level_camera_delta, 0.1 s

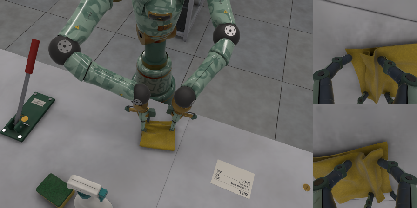R -1 807 495, 14 99 -3, 23 0 97, 31, tips 0 -21 96, 0 20 96. L 92 810 502, -13 99 3, -23 0 -97, 30, tips 0 21 96, 0 -20 97. Camera 825, 3 81 59, 100 -4 0

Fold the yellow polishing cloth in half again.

R500500500500500500485t500508498i500487496 L501500502500500500499t500500500i500500500
